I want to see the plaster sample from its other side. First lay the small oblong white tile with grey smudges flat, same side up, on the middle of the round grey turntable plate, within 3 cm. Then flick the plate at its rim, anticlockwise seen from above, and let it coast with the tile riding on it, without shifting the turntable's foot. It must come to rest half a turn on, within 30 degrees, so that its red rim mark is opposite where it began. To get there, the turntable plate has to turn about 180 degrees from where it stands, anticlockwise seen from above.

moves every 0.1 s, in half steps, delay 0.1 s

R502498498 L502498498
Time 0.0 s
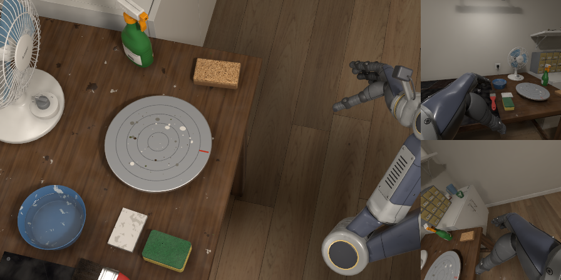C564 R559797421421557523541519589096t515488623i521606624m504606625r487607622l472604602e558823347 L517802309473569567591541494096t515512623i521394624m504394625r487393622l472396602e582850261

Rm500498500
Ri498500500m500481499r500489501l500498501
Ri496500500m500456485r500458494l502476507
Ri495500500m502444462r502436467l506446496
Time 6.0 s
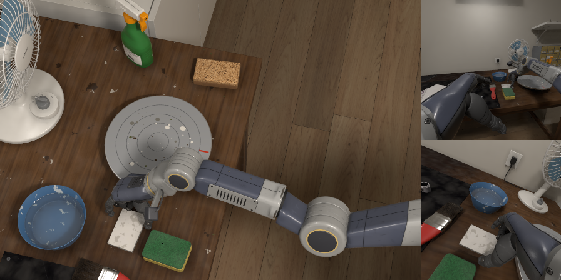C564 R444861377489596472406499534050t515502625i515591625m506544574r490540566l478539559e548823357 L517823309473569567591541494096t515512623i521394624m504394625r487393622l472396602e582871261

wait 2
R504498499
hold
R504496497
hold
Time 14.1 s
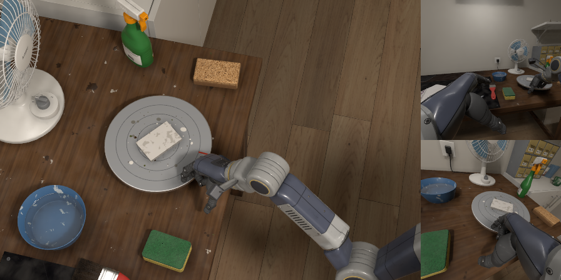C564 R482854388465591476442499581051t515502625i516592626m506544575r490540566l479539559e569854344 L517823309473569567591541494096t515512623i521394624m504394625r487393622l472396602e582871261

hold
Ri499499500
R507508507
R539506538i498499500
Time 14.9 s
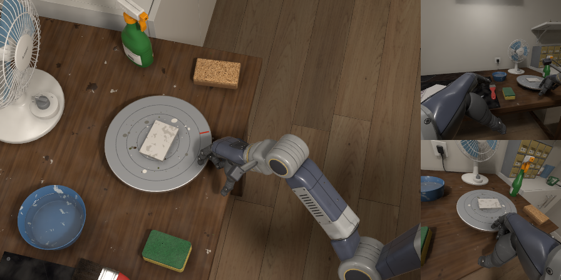C564 R494854405464590476442498581051t515502625i514592625m506544575r490540566l479539559e568854351 L517823309473569567591541494096t515512623i521394624m504394625r487393622l472396602e582871261

R506460620
R512448578i501500500
R528444530
R547444494
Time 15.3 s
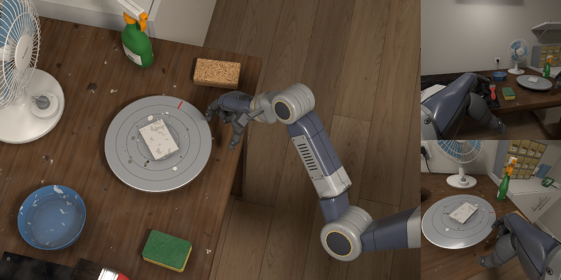C564 R497846426465590475442500581051t515502625i514592626m506544575r490540566l479539559e561845363 L517823309473569567591541494096t515512623i521394624m504394625r487393622l472396602e582871261

R559448478
R554462475
R539476481
R522488489
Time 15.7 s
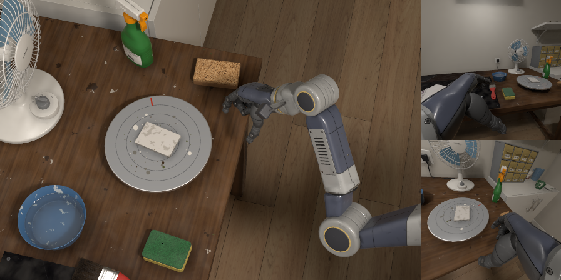C564 R508836422465590476442499582051t515502625i515592626m506544575r490540566l479539559e561845363 L517823309473569567591541494096t515512623i521394624m504394625r487393622l472396602e582871261

hold
hold
hold
hold
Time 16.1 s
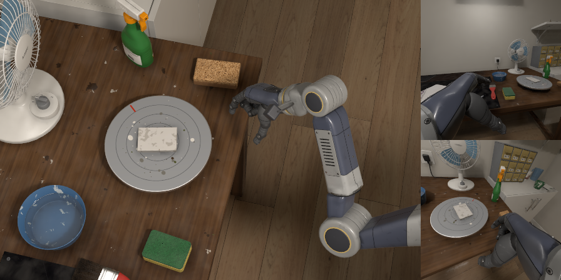C564 R509836421465591476442499581051t515502625i515592626m506544575r490540566l479539559e561845363 L517823309473569567591541494096t515512623i521394624m504394625r487393622l472396602e582871261

hold
hold
hold
hold
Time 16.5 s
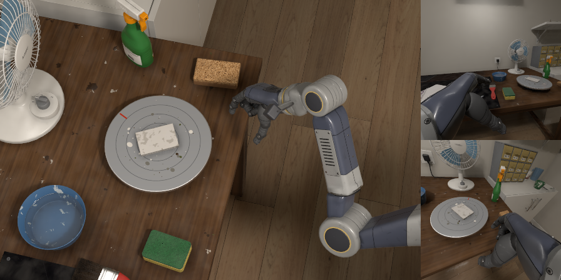C564 R509836421465591476442499581051t515502625i515592626m506544575r490540566l479539559e561845363 L517823309473569567591541494096t515512623i521394624m504394625r487393622l472396602e582871261

hold
hold
hold
hold
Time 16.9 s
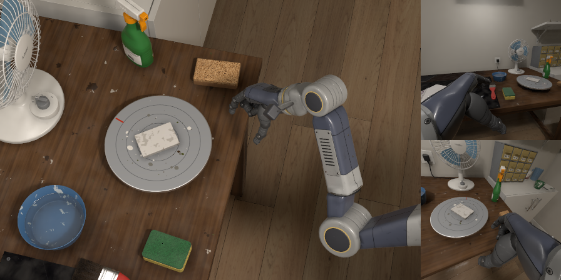C564 R509836421465591476442499581051t515502625i515592626m506544575r490540566l479539559e561845363 L517823309473569567591541494096t515512623i521394624m504394625r487393622l472396602e582871261

hold
hold
hold
hold
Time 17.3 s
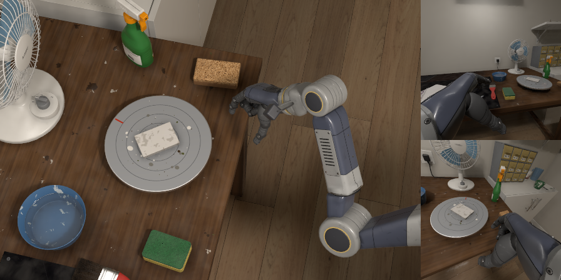C564 R509836421465591476442499581051t515502625i515592626m506544575r490540566l479539559e561845363 L517823309473569567591541494096t515512623i521394624m504394625r487393622l472396602e582871261

hold
hold
hold
hold
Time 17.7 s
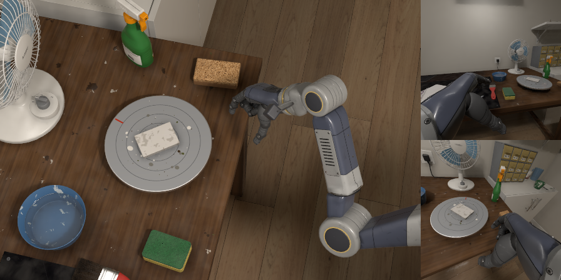C564 R509836421465591476442499581051t515502625i515592626m506544575r490540566l479539559e561845363 L517823309473569567591541494096t515512623i521394624m504394625r487393622l472396602e582871261

done
